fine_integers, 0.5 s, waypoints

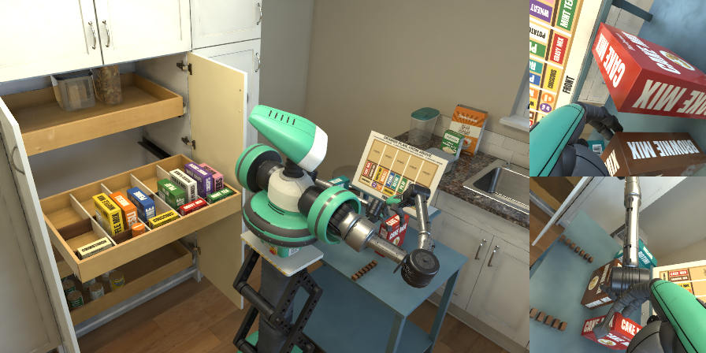R 390 -212 1141, 21 -4 -98, 16 99 -1, 66, tips 15 7 124, 23 87 125, 6 87 125, -10 40 66, -22 39 59. L 513 -18 948, -2 50 -87, -100 -3 1, 69, tips 15 -5 125, 24 -89 125, 7 -89 125, -10 -40 66, -22 -39 59. Base. Camera -955 -941 2153, 57 65 -50, 77 -64 4
38981,-21179,114147,2406,29146,-372,6568,1480,650,12420,2336,8712,12536,648,8725,12496,-957,3979,6595,-2162,3931,5900,51336,-1760,94759,-19590,19097,5306,6890,1509,-475,12452,2402,-8871,12541,660,-8860,12547,-973,-4036,6565,-2151,-3933,5928,0,0,0

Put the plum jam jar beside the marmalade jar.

38972,-21168,114156,2407,29144,-365,6634,1495,589,12417,2332,8733,12535,644,8746,12499,-962,3994,6542,-2147,3932,5907,49716,694,101527,-17800,21033,4778,6894,1517,-487,12454,2410,-8898,12544,587,-8891,12544,-975,-4038,6575,-2118,-3860,5969,5,-7,-3
